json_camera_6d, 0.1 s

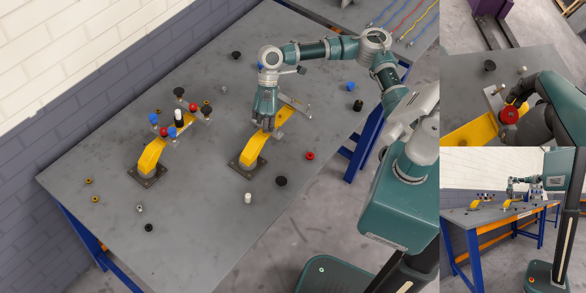R 161 -79 1478, 1 58 82, -12 81 -57, 36, tips 15 21 124, 24 72 125, 7 72 125, -10 40 66, -22 39 59. Base. Camera 2155, -2 -58 -82
{"arm": {"position": [0.161, -0.079, 1.478], "rotation": [0.993, 0.092, -0.078, -0.120, 0.811, -0.572], "gripper": 0.036, "thumb": [0.015, 0.021, 0.124], "index": [0.024, 0.072, 0.125], "middle": [0.007, 0.072, 0.125], "ring": [-0.010, 0.040, 0.066], "little": [-0.022, 0.039, 0.059]}, "base": [0.000, 0.000, 0.000]}

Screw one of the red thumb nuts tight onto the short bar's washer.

{"arm": {"position": [0.162, -0.078, 1.477], "rotation": [0.971, 0.190, -0.148, -0.240, 0.794, -0.559], "gripper": 0.033, "thumb": [0.015, 0.024, 0.124], "index": [0.024, 0.070, 0.125], "middle": [0.007, 0.070, 0.125], "ring": [-0.010, 0.040, 0.066], "little": [-0.021, 0.039, 0.059]}, "base": [0.000, 0.000, 0.000]}
